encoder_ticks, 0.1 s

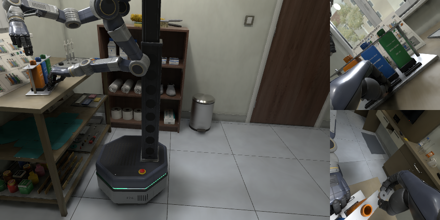R joints -12 77 -59 43 93 -89 -71, 477 150 979, 0 -1 -100, -53 85 0, 18, tips 15 31 124, 24 64 125, 6 63 125, -10 43 56, -22 41 51. L joints 28 -28 -44 98 -86 -15 71, 438 50 791, 58 -2 -82, -82 2 -58, 0, tips 13 -47 122, 21 -48 125, 4 -50 126, -12 -47 122, -28 -49 110. Torso joints 577. Base. Camera -144 1173 1199, -5 -89 -45, -100 3 5
1912,2926,1381,2538,3107,1032,1244,18,15,31,124,24,64,125,6,63,125,-10,43,56,-22,41,51,2372,1728,1548,3164,1067,1878,2854,0,13,-47,122,21,-48,125,4,-50,126,-12,-47,122,-28,-49,110,577,0,0,2048

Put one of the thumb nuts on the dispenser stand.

1856,2940,1388,2452,3107,1038,1189,2,16,43,121,23,57,123,6,58,123,-10,43,56,-21,41,51,2374,1730,1548,3158,1069,1877,2853,0,17,-53,120,20,-41,122,4,-46,124,-12,-47,122,-28,-49,110,577,0,0,2048
